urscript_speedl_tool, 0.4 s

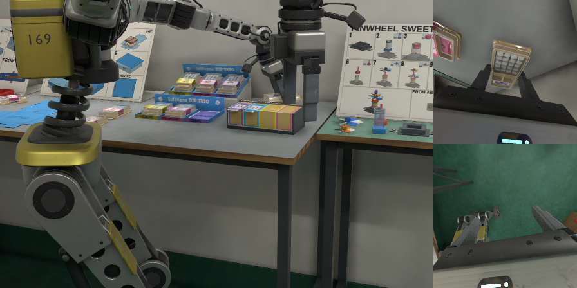R 129 213 925, 0 100 0, 13 0 -99, 110. L 205 399 1890, 34 94 7, -21 0 98, 56. Base. Camera 435, -1 29 96, 100 2 0

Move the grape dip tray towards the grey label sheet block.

speedl(in_tool([0.000, 0.000, 0.000, 0.00, 0.00, 0.00]), a=5) # right
rq_move(0) # right
speedl(in_tool([-0.018, -0.111, -0.181, 0.17, -0.01, 0.48]), a=5) # left
rq_move(134) # left
set_base([0.000, 0.000, 0.000])
